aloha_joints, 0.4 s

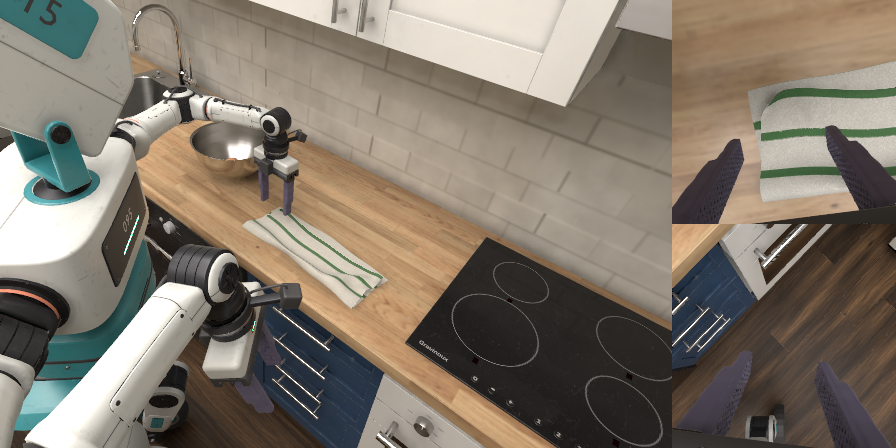R joints 135 61 -109 129 -75 87 -105, 386 -240 198, 27 0 -96, -16 -99 -5, 64. L joints 71 75 -65 110 88 -97 -103, 404 384 63, 1 -1 -100, 69 -73 1, 83. Torso joints 392. Camera 388 -558 795, 16 75 -64, 99 -12 11
[1.239, 1.310, -1.139, 1.923, 1.534, -1.692, -1.794, 0.65, 2.354, 1.065, -1.905, 2.245, -1.311, 1.511, -1.837, 0.50, 0.392]

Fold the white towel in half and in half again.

[1.153, 1.327, -1.172, 1.926, 1.484, -1.567, -1.797, 0.67, 2.354, 1.065, -1.905, 2.244, -1.311, 1.511, -1.837, 0.50, 0.392]
